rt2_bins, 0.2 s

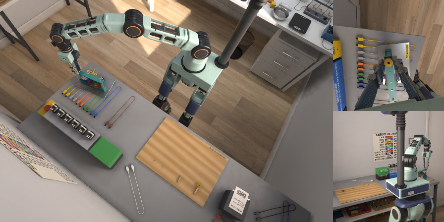R 442 -543 149, 0 0 -100, -93 -36 0, 24. Base. Camera 781 187 1173, -39 -14 -91, -56 82 11

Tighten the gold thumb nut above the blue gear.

0 128 128 128 128 128 128 223 128 128 128
